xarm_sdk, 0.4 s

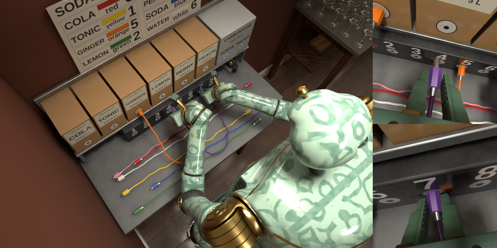R 555 -147 59, 64 2 -77, 3 -100 0, 18. L 495 58 195, 64 0 -77, 1 -100 0, 18. Base. Camera 54 369 1212, 33 -27 -90, -61 -79 2
right.set_servo_cartesian([554.7, -147.4, 59.1, -179.7, -39.9, 1.4])
right.set_gripper_position(136)
left.set_servo_cartesian([494.8, 58.0, 194.6, 179.9, -39.7, 0.4])
left.set_gripper_position(136)
base.move(0.0, 0.0, 0.0)

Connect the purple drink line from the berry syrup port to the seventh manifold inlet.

right.set_servo_cartesian([557.1, -147.1, 58.7, -179.9, -39.9, 1.5])
right.set_gripper_position(221)
left.set_servo_cartesian([494.3, 57.9, 194.9, 179.9, -39.7, 0.4])
left.set_gripper_position(0)
base.move(-0.2, 0.0, 0.0)
